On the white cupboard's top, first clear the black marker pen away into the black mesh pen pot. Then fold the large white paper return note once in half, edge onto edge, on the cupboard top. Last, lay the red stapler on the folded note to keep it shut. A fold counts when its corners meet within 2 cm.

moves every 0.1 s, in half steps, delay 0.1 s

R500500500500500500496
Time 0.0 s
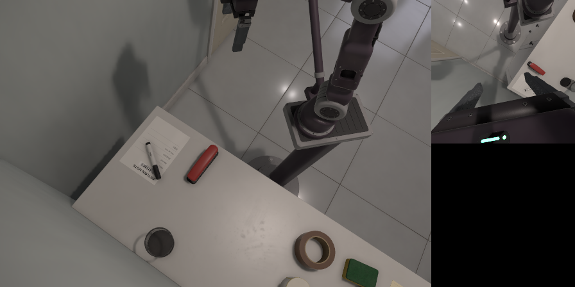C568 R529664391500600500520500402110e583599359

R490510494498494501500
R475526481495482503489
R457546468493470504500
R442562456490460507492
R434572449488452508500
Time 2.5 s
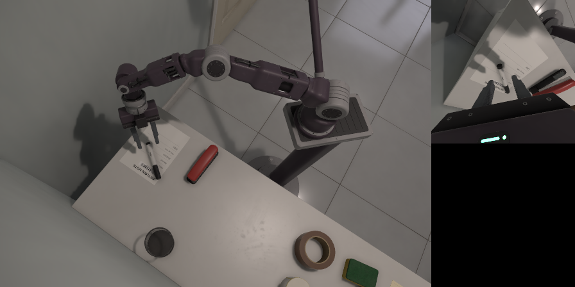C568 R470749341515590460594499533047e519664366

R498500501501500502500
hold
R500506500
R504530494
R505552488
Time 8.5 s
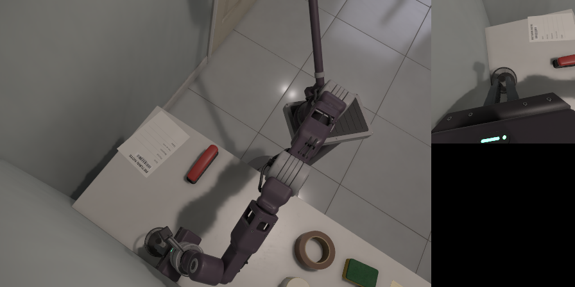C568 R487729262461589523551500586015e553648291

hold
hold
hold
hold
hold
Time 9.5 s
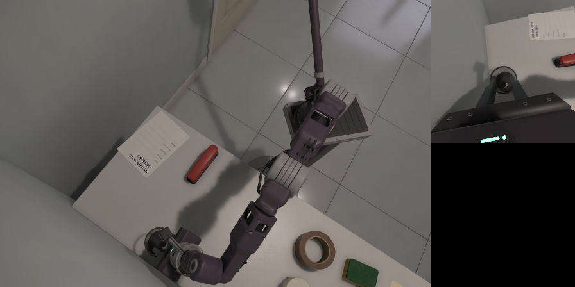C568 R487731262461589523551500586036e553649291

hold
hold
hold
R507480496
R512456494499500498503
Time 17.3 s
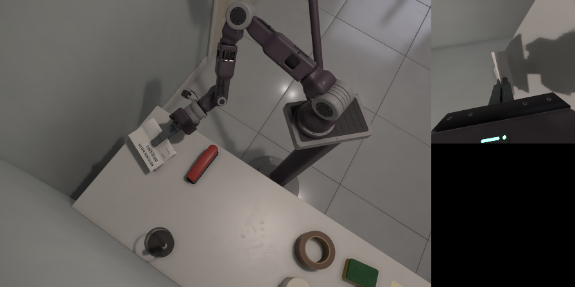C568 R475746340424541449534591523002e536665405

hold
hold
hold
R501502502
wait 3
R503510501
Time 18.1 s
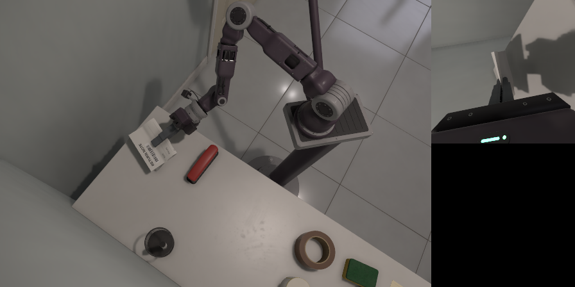C568 R475746340425541449534591523002e536665405

R505524502e494518496
R509538504504500494500e484512481
R510546506509500487507e477494469
R511544508517500476500e473464451
R512534510522500469532e472438436
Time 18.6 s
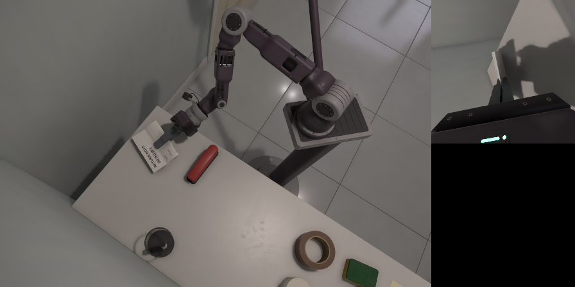C568 R477754341427547450539588526003e534667403

R514510511520500469500e484424438
R521496514518502473527e497426450
R528496520520500472500e502428450
R538508526523500466521
R532506524526500462500
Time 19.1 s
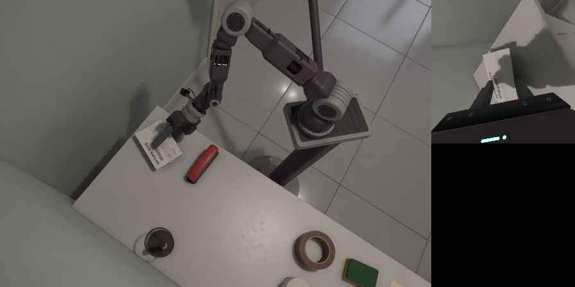C568 R479753343440568459556573539061e531651390

R540514529527502457508
R531514522530500458500
R523514515528500461500
R513512507526500462500
R506512504526500462500
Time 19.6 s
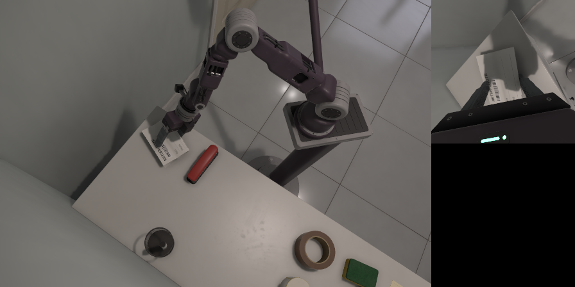C568 R486756347466591476575541551076e530637368

R506512504527500464500
R504512504526500467500
R502506504518500478500
hold
hold
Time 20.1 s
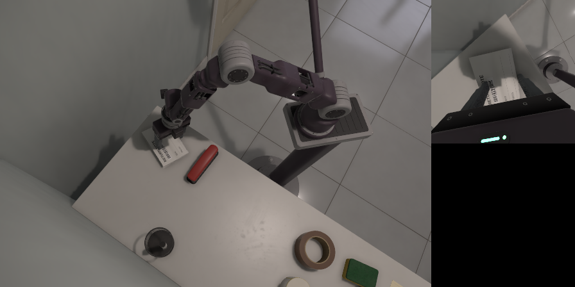C568 R487758348491599494582511556076e527639349

R500502500
hold
hold
hold
R504478503503500496497
R508456503504502491500
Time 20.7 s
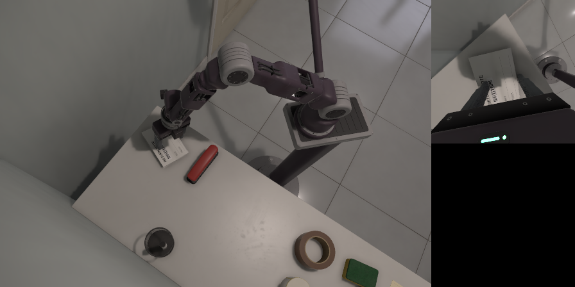C568 R487758348492599494582510556076e527640348

R515434499507512487500
R523428493509526487500
R529436486506540490497
R531452477502548495496
R536468473501552497500
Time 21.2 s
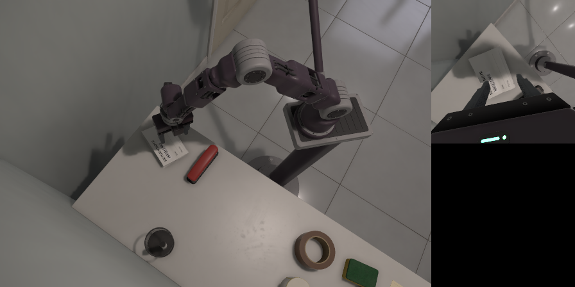C568 R492743347499600500592501539069e533630343

R538478469499554498500
R542484468499554498500
R541488466499554498500
R545494464501554497500
R545496461499554498496e530490449
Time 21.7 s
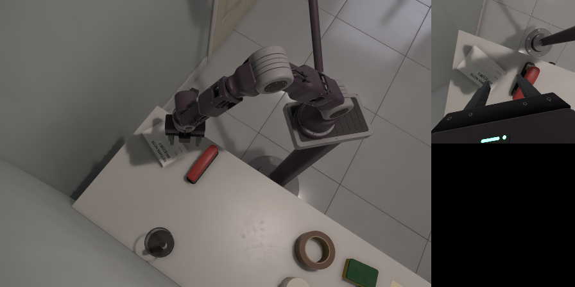C568 R501738339499600500600501493069e541624335

R547502460499554498500e530492449
R547508460500552500495
R551522459502552499500
R548530462499550498500
R532524475499532498500
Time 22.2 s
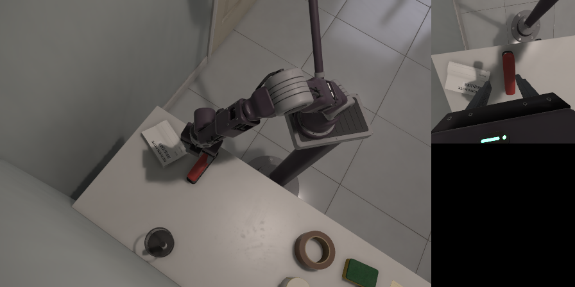C568 R514740329499600501586501450064e548622322

R513510491499512498500
R501502497
hold
R500500500500500500500
R500500500
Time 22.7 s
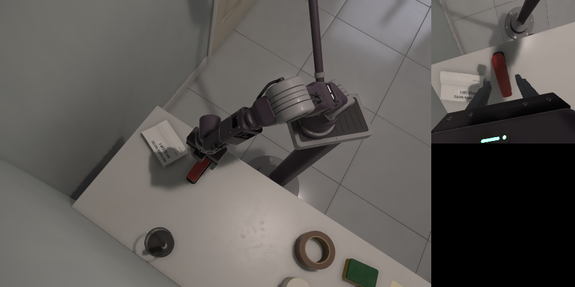C568 R516743327500600500581500441064e548624319

hold
R500516500
R500546500
R500568500
R500574500
R500562500
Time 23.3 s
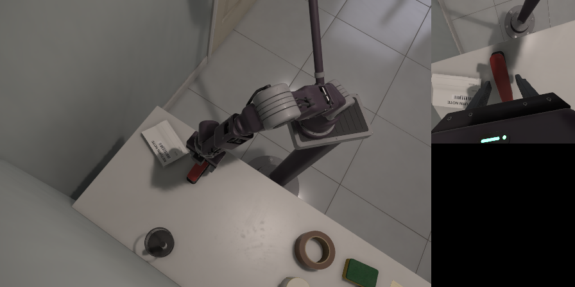C568 R516752327500600500581500441064e544629318

R500546500
R500528500
R500512500
hold
hold
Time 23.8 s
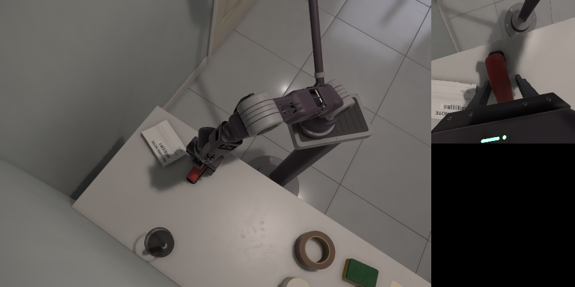C568 R516761327500600500581500441064e538637318

R500500500500500500460
R500500500500500500460
R500500500500500500460
R500500500500500500460
R500500500500500500461
hold
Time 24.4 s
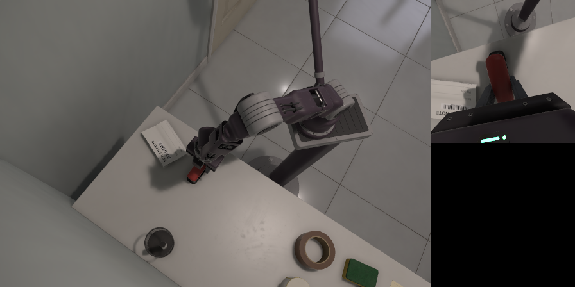C568 R516761327500600500581500441037e538637318

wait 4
R500482500
R498464501500496500500
R488450506500484500500
R478450514500468500500
R469464518500456500500
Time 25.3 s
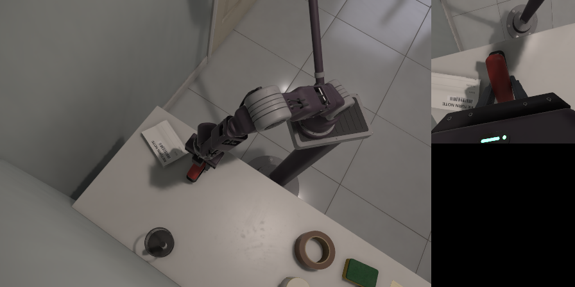C568 R515754328500600500585500447037e540632319

R465482520500452500500
R460492523500450500500
R457496526500450500500
R455496527500448500500
R451496527499448503500
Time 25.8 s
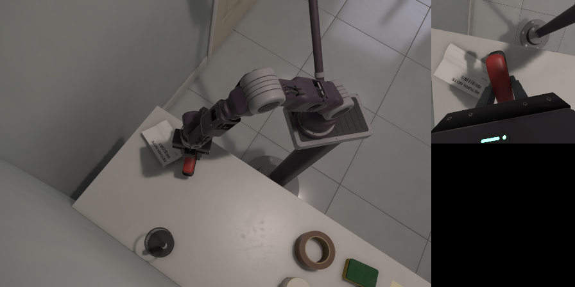C568 R505750333501600500599499487037e538630327

R448496531499450503500
R447498532501450502500
R447500532501450502500e476520537
R447500532498450501500e477522539
R443498533498448501500e477524543
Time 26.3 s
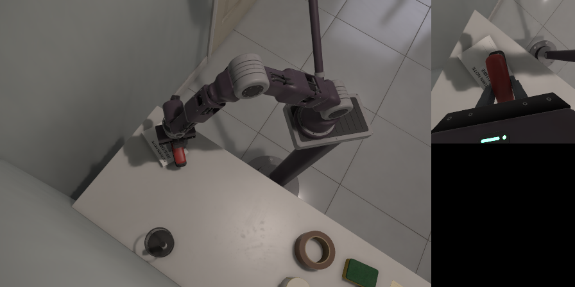C568 R493750341501600500595499531037e532634337

R445498533501452502500e479524542
R465498520501470502500e487516527
R484498508
hold
hold
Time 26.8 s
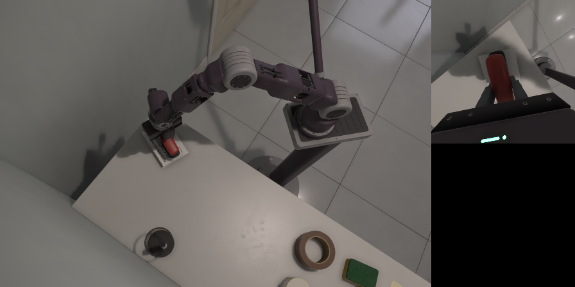C568 R484749346500600500583500555037e528639345

R502500499500500500500
R499510498
R495528494
R489538492
R486538489
R487532491
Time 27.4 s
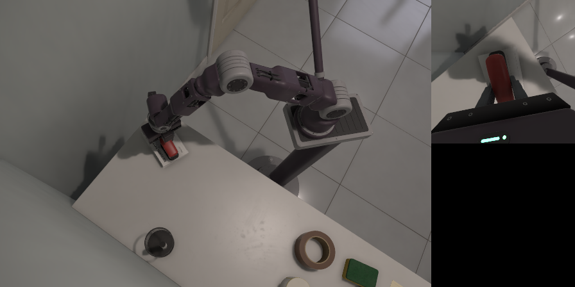C568 R483754345501600500583499555037e526642344

R489528492
R494520496
hold
hold
hold
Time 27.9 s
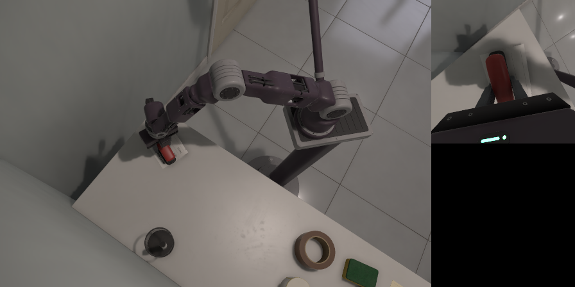C568 R480760344500600500583500555037e523648343

hold
R500500500500498500515
hold
hold
R500500500
hold
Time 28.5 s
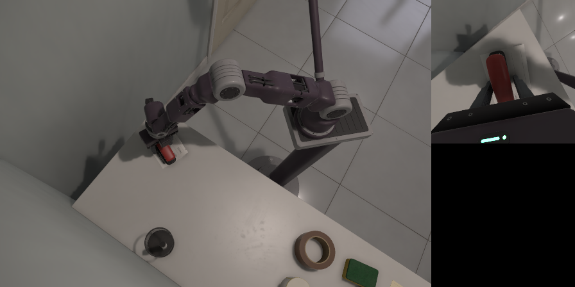C568 R480760344500600500583500556052e523648343

hold
R500498500
R500480500
R500458500500500500503
R500434500
R502418499500500500513
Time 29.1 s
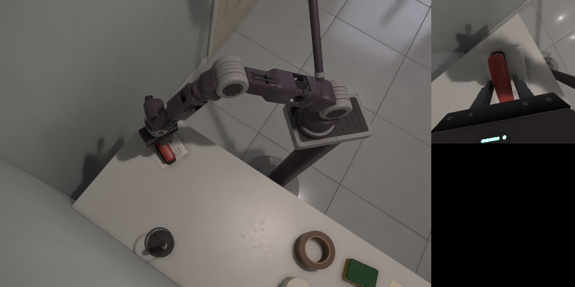C568 R480755344500600500583500556055e524645344

R509406500
R519404502499502498515
R529402503
R533410503499500498500
R523442502
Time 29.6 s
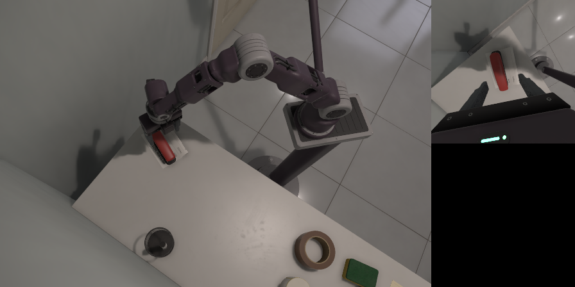C568 R484732344500600500583500555080e534630346

R510478502
hold
hold
hold
hold
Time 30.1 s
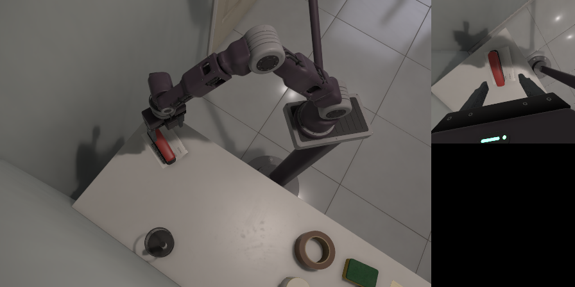C568 R487727344500600500583500556080e538624347

hold
hold
hold
hold
hold
